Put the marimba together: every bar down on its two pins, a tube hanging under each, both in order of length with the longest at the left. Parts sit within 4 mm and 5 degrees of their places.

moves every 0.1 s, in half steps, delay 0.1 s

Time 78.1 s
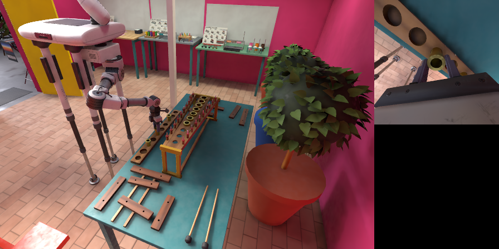C536 R448720539500600499557499418040e379633489

R510420489
R523402477
R534390464
R544388455e500450506
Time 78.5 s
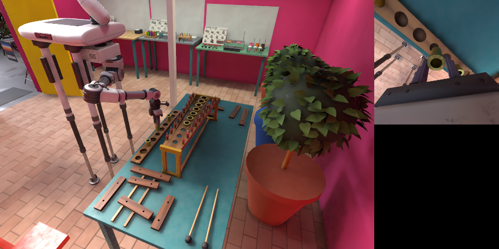C536 R450704536500600499557499418040e378623489

R550390449
R554394446
R557396443
R559400441
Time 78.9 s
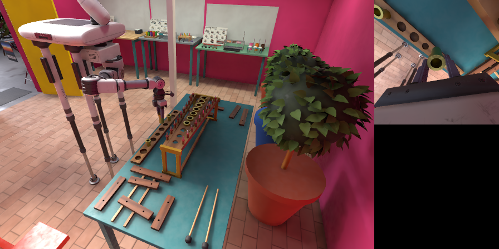C536 R460681526500600499557499418040e379612491

R560404438
R565410435
R571416431
R573432426
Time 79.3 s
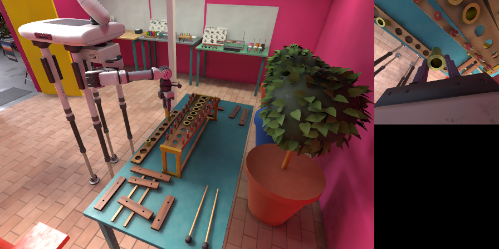C536 R473661513500600499557499418040e386605493

R574454422
R575484424500500500500
R570510429
R555540444
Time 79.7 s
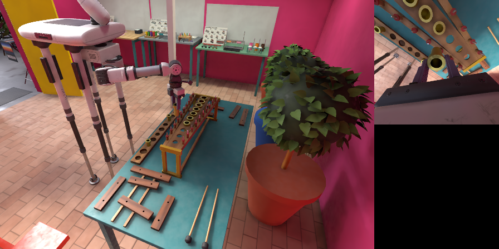C536 R488650497500600500557500418040e399603496

R537556461
R519558478
R508548492
R501528498
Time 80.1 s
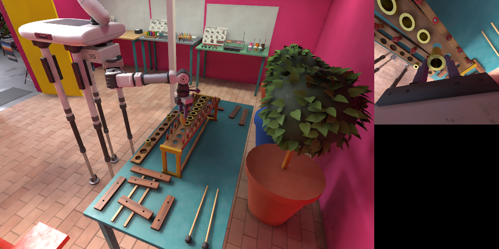C536 R496659488500600499557500418040e408608497

hold
hold
hold
R498510501
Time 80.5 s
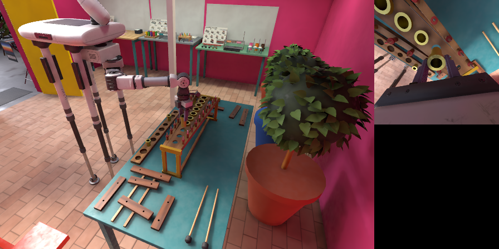C536 R497663488500600499557499418040e408610496

R498520501
R498524501
R498524501
R500524500
